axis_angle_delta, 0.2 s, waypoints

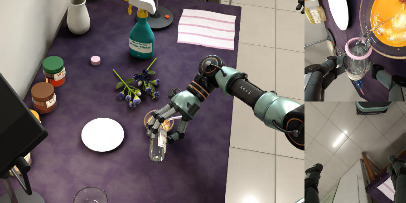R 544 -237 173, 0 0 -100, 0 100 0, 126, tips 0 -75 146, 12 74 147, -12 74 147. L 430 473 61, -12 84 -53, -31 -54 -79, 37, tips 0 30 145, 12 -24 146, -12 -25 147. Camera -157 951 1037, 53 -41 -74, -57 -82 4

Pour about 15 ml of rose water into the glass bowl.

right position: 0.0 0.0 0.0; rotation: 0.38 -0.92 0.05 0.1
left position: 0.0 0.0 0.0; gripper: 2.3; thumb: 0.0 -2.7 -1.0; index: 0.0 2.0 -0.7; middle: 0.0 2.2 -0.7
